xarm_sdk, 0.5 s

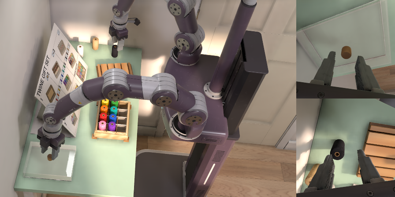R 364 -367 97, 1 0 -100, -54 84 0, 46. L 574 269 84, 9 14 -99, -87 49 -1, 40. Base. Camera 335 1106 1522, -7 -63 -77, -99 -4 13
right.set_servo_cartesian([363.7, -367.4, 97.4, -180.0, 0.5, -147.6])
right.set_gripper_position(420)
left.set_servo_cartesian([574.2, 268.6, 84.3, -179.5, 9.3, -119.1])
left.set_gripper_position(364)
base.move(0.0, 0.0, 0.0)

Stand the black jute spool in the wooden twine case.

right.set_servo_cartesian([364.6, -389.8, 92.1, -179.7, 0.2, -149.2])
left.set_servo_cartesian([574.3, 268.5, 84.3, -179.5, 9.2, -119.1])
